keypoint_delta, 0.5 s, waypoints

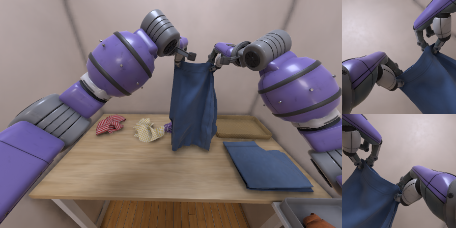R 163 97 521, -16 74 66, -11 -67 73, 1, tips 16 40 123, 24 55 126, 6 56 125, -10 43 56. L 32 81 525, 2 76 65, -38 60 -70, 0, tips 16 -40 124, 24 -54 126, 6 -53 125, -10 -43 56. Base. Head 0 32. Camera 1352, 0 52 85, 100 0 0

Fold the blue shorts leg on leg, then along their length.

R452517477504508487505517482t502518492i497488494m500490495r500499501 L453518484503511483504514484t501479491i496512495m499508496r500501500 B500500500
